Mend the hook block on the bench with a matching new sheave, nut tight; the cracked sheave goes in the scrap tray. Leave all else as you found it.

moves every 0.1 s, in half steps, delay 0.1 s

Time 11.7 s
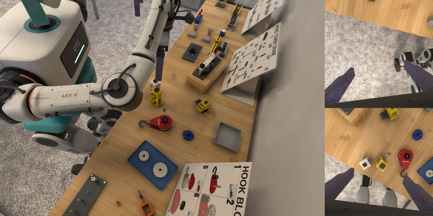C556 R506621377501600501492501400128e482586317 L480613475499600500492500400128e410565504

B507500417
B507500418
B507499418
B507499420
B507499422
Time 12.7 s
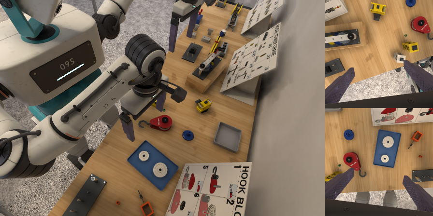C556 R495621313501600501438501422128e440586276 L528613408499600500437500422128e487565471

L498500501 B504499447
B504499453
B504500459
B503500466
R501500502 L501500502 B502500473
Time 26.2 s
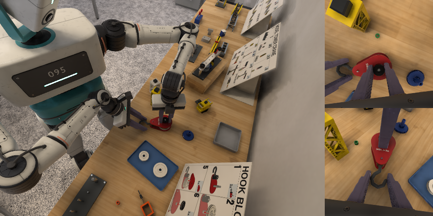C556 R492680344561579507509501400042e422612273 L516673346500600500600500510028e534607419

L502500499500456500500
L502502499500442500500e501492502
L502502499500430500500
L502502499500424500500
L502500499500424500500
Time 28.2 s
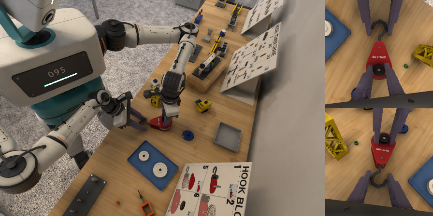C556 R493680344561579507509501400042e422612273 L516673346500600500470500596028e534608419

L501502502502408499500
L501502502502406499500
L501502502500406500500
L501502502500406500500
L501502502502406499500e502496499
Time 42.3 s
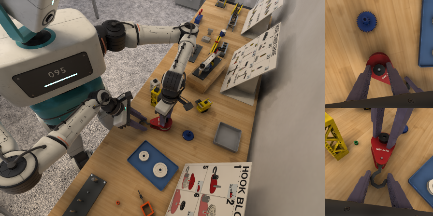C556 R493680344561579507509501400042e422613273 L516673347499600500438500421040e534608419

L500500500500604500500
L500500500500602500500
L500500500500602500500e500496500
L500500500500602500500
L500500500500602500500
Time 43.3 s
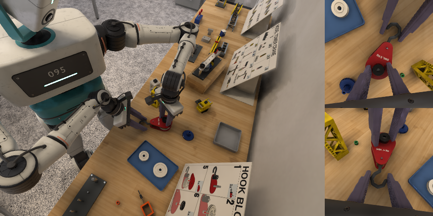C556 R492680344561579507509501400042e422612273 L516673347500600500450500587040e534607419

L500500500500602500500
L501500502500602500500
L501500502500602500500
L500500500500602500500
L502500499500602500500e501494502
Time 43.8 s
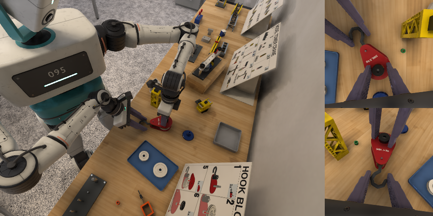C556 R492680344561579507509501400042e422612273 L516673347500600500544500590040e534607420

L502500499500602500500
L500498500500600500500
L499500498500588500500
L499500498500572500500
L500500500500542500500
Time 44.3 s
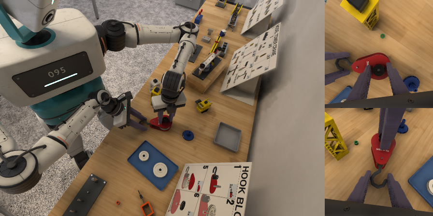C556 R492680344561579507509501400042e422612273 L516673346501600500598499521040e535607419

hold
hold
hold
L500500500500500500494
hold
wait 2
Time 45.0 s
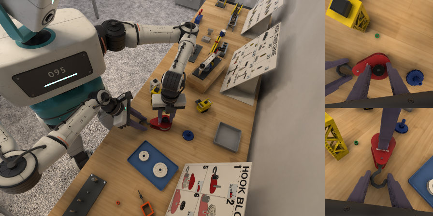C556 R492680344561579507509501400042e422612273 L516673346501600500600499509040e534607419

L500500500500498500494
hold
L500500500500500500494
hold
L500500500500500500494
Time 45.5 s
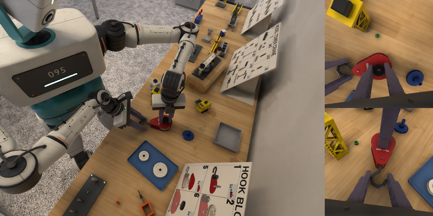C556 R493680344561579507509501400042e422612273 L516673346501600500599499510029e534607419

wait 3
L500500500500474500500
L500500500500444500500
L500500500500422500500
L502500499500410500500e501492502
L502500499500406500500
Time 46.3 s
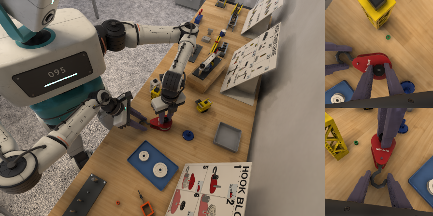C556 R493680344561579507509501400042e422612273 L516673346501600500585499553029e534607419

L502500499500404500500
L502500499500404500500
L502500499500404500500
L503500501500404500500
L503500501499404498500
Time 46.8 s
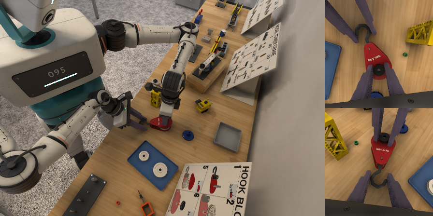C556 R493680344561579507509501400042e422612273 L516672346500600501511499599029e535607419

L503500501499404498500
L503500501500404500500
L503500501500404500500
L501500502500404500500e500492500
L501500502500404500500
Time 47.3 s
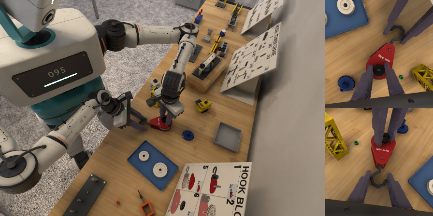C556 R493680344561579507510501400042e422612273 L516672347500600500428500570029e534608419

L501500502500404500500
L501500502500404500500
L499500503500404500500
L499500503500404500500
L499500503500404500500
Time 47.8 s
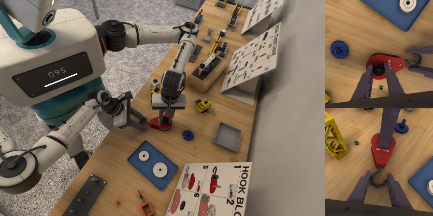C556 R492680345561579507510501401042e422612273 L516672347499600500401499486029e534607419

L500500500502404499500
L500500500500404500500
L498500501500404500500e500496500
L498500501500404500500
L499500498500404500500
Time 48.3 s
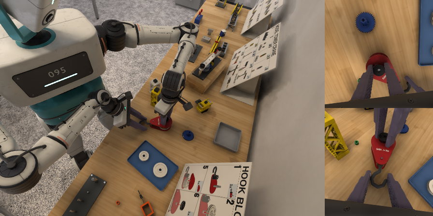C556 R492680345561579507510501401042e422612273 L516672347500600500451500413029e534608419

L499498498500404500500
L499498498500404500500
L500498500500404500500
L500496500500404500500
L499496498500406500500e502492499
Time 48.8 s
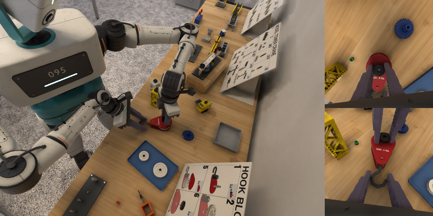C556 R492680344561579507510501400042e422612273 L516672346500600500539500408029e534608419

L499496498498418501500
L500496500498434501500
L500496500500462500500
L500496500
L500496500501498502500
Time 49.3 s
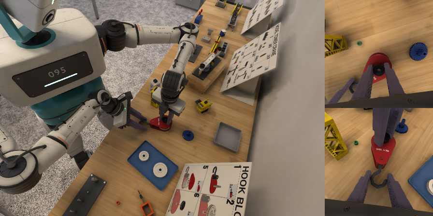C556 R492680344561579507509501400042e422612273 L516672346501600499583499444029e534608419

hold
hold
L500498500
L500502500500500500514
L500502500500500500511
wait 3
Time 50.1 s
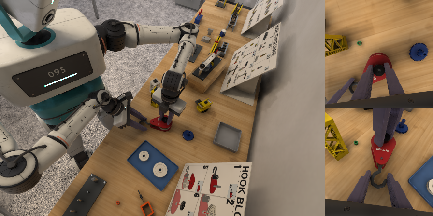C556 R493680344561579506509501400042e422612273 L516672346500600500583500445035e534608419

L498500501
hold
hold
hold
L500500500500528500500
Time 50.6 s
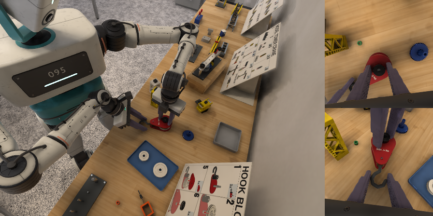C556 R493680344561579506509501400042e422612273 L516672346500600500583500445040e534608419

L500500500500560500500
L500500500500582500500
L500500500500596500500
L500500500500602500500
L500500500500602500500
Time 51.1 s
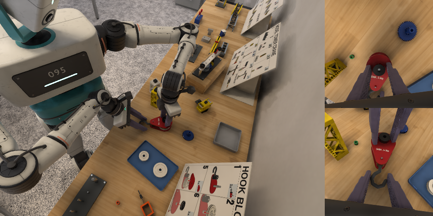C556 R493680344561579506509501400042e422612273 L516672346500600500530500405040e534608419

L500498500500602500500
L501498502500602500500e500490500
L501500502500604500500
L500500500500604500500
L499500498500602500500
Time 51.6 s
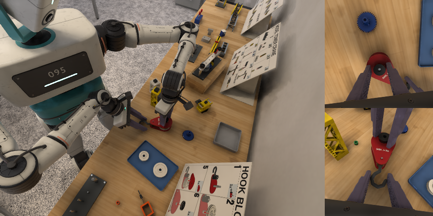C556 R493680344561579506509501400042e422612273 L516672347500600500438499422040e534607420

L500500500500602500500
L500500500500602500500
L500500500500602500500
L500500500500602500500
L500500500502602499500
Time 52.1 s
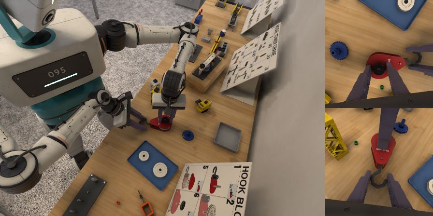C556 R493680344561579506509501400042e422612273 L516672347499600500400499507040e534608420

L500500500502604499500e502496496
L500500500500604500500
L500500500498602501500
L500500500500602500500
L500500500499602498500
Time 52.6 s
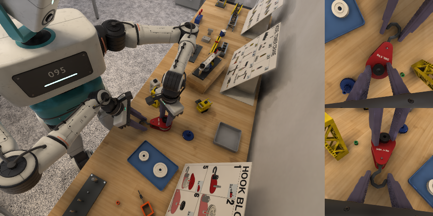C556 R493680344561579506509501400042e422612273 L516672347500600501450499587040e534607419

L500500500500602500500
L500500500500602500500e501490502
L500500500500602500500
L500500500500602500500
L498500501500604500500
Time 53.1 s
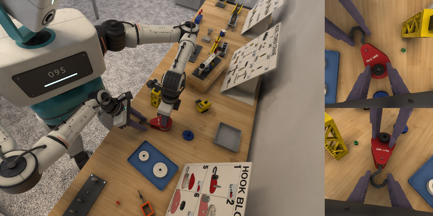C556 R493680344561579506509501400042e422612273 L516672346501600500544499590040e535606419

L500500500500604500500
L500500500500600500500
L500500500498588501500
L500498500498570501500
L500498500500540500500
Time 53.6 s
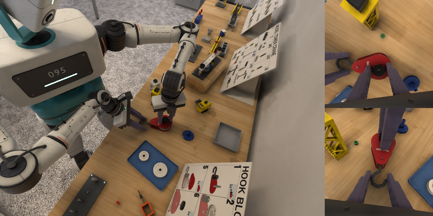C556 R493680344561579506509501400042e422612273 L516672346500600499598500521040e534607419

hold
hold
hold
L500500500500500500494
hold
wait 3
